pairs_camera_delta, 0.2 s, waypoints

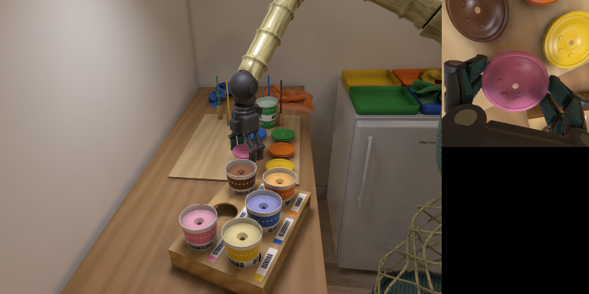R 85 18 1089, 8 87 49, 53 38 -76, 93. Camera 1438, -8 -87 -49

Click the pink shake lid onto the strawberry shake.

position x=-9 y=-71 z=-47 rotation rx=+0.0 ry=+0.1 rz=-0.1 grip=-10
